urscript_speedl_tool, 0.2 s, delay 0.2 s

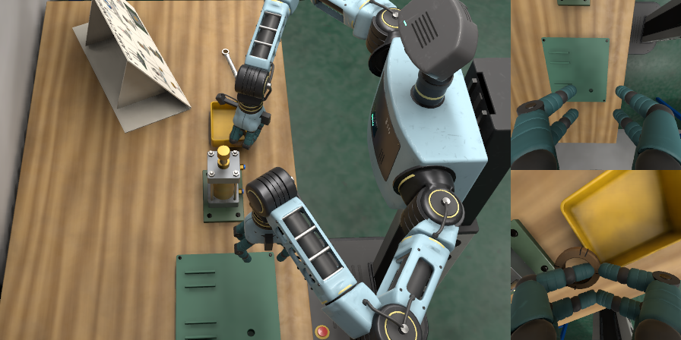R 49 1398 993, 0 100 -1, 43 1 90, 3, tips 19 -9 108, 19 10 108, -19 6 107, -19 -6 107. L 74 1191 578, 0 100 0, 100 0 6, 49, tips 19 33 131, 19 -33 131, -19 -33 131, -19 33 131. Base. Camera 1447, 4 84 54, 100 -5 0

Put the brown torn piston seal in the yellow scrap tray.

speedl(in_tool([0.050, 0.073, -0.008, -0.01, 0.01, -0.59]), a=5) # right
rq_move(255) # right
set_thumb([0.000, 0.000, 0.000]) # right
set_index([0.000, 0.000, 0.000]) # right
set_middle([0.000, 0.000, 0.000]) # right
set_ring([0.000, 0.000, 0.000]) # right
speedl(in_tool([0.002, 0.000, 0.000, 0.00, 0.00, 0.00]), a=5) # left
rq_move(142) # left
set_thumb([0.000, 0.000, 0.000]) # left
set_index([0.000, 0.000, 0.000]) # left
set_middle([0.000, 0.000, 0.000]) # left
set_ring([0.000, 0.000, 0.000]) # left
set_base([0.000, 0.000, 0.00])
